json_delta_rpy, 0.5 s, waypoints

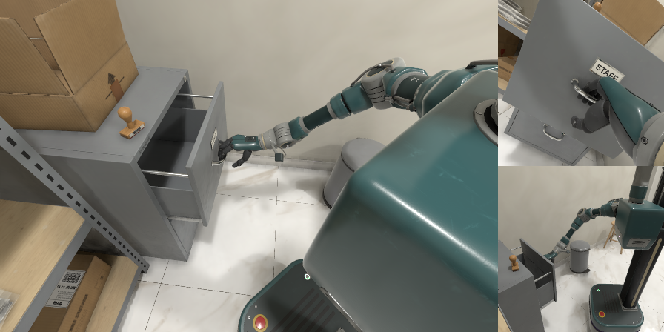R 556 -86 499, 26 50 -82, 55 63 56, 40, tips 15 20 124, 21 76 125, 4 74 125, -12 75 122, -28 79 109. Camera 88 204 1113, 50 -41 -76, -62 -78 2

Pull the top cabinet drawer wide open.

{"arm": {"position": {"x": -87.8, "y": -89.8, "z": -2.1}, "rotation": {"roll": 0.0, "pitch": 0.3, "yaw": -0.3}, "grip": 0.39, "thumb": {"thumb_x": 0.1, "thumb_y": -0.2, "thumb_z": 0.0}, "index": {"index_x": 0.0, "index_y": -5.0, "index_z": 0.0}, "middle": {"middle_x": 0.0, "middle_y": -0.5, "middle_z": 0.1}, "ring": {"ring_x": 0.0, "ring_y": -0.1, "ring_z": 0.0}, "little": {"little_x": 0.2, "little_y": -5.2, "little_z": 1.1}}}
